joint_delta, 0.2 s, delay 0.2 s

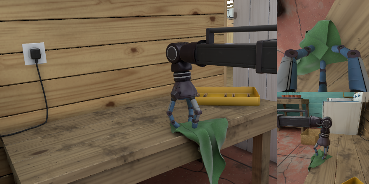R joints -49 182 182 1 -97 3, 558 583 437, -9 -8 -99, 69 71 -12, 53, tips 0 -34 147, 29 19 146, -30 17 146. Torso joints 200. Camera -368 528 762, 95 23 -22, 22 -97 -6

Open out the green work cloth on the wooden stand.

R498485485502486507507t500499500i509499503m497500501 T499
